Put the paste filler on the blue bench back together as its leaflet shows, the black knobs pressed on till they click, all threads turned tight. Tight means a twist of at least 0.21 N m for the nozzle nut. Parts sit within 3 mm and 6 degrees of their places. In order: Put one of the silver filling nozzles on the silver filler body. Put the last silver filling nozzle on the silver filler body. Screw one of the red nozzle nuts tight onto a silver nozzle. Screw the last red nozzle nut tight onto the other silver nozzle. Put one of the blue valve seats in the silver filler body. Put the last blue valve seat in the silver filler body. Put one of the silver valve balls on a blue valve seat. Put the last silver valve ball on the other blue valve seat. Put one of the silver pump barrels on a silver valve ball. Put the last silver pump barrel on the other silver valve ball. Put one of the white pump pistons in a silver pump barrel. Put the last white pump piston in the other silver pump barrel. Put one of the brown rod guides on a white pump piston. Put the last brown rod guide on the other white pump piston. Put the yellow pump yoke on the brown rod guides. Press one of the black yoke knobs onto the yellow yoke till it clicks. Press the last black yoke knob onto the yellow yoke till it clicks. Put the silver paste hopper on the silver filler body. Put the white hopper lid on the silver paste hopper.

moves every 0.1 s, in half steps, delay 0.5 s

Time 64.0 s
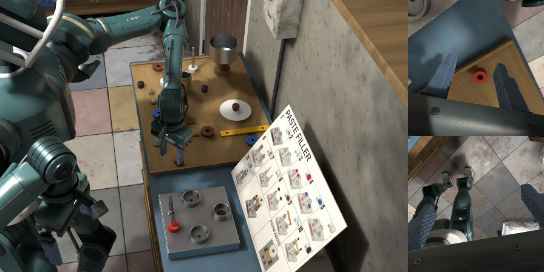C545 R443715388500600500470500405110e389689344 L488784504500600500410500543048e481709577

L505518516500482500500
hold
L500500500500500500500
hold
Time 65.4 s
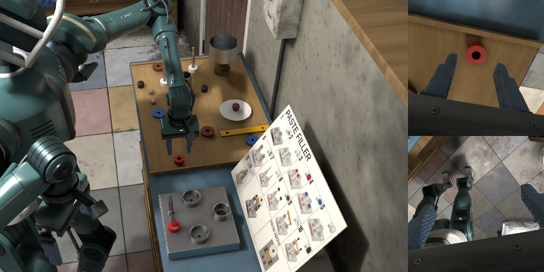C545 R443715388500600500470500405110e389689344 L492799519500600500402500482048e473714585

hold
L500500500500500500460
L500500500500500500460
L500500500500500500460
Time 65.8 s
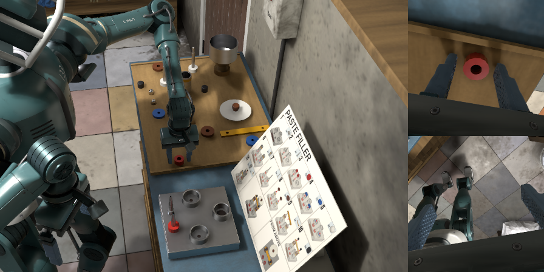C545 R443715388500600500470500405110e389689344 L492807519500600500402500482048e474716584

L500500500500500500462
hold
hold
L499496498
L500478493
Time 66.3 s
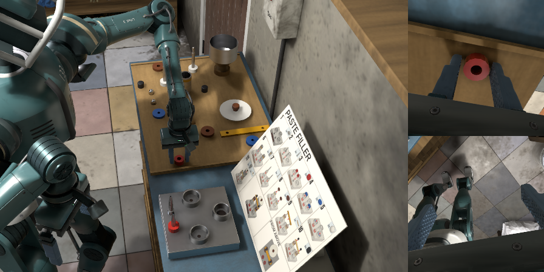C545 R443715388500600500470500405110e389689344 L492807519500600499402500482031e474716584

L500458483500504500500
L497446455500508500500e524484478
L493442429501512502500e543488457
L493444411503516500500e556488437
L491448405500518500500
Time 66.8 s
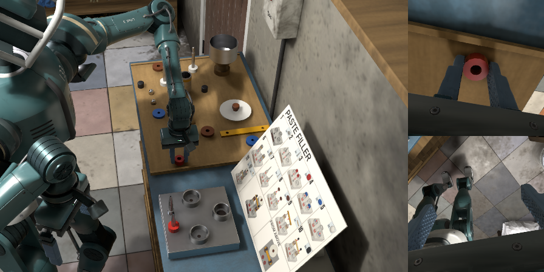C545 R443715388500600500470500405110e389689344 L492806519500600500402500482031e474716584

L491450403500518500500
L491452405500518500500
L492452404500516500500
L491452403500516500500
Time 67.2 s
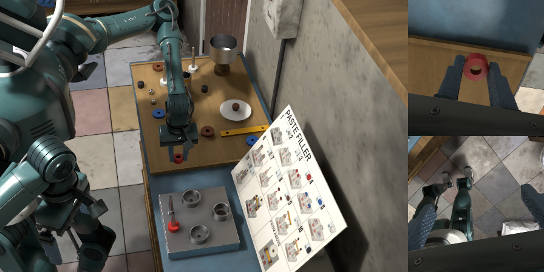C545 R443715388500600500470500405110e389689344 L491794508500600500401500489031e482713576

L491456403500518500500e532480405
L491466405497518500500
L493492429497514500500
L497516458500508500500
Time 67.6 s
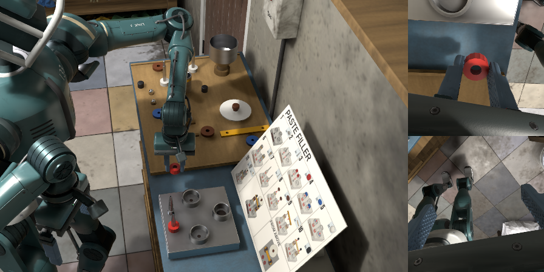C545 R443715388500600500470500405110e389689344 L488783488500600500400500502031e492711558

L500520483
hold
hold
hold
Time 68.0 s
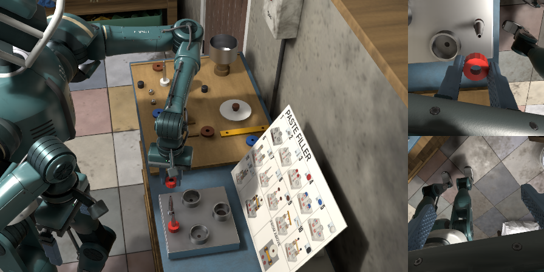C545 R443716388500600500470500405110e389689344 L486775467500600500401500515031e497709540

L500506500
L503518500
L503528500
L501532502
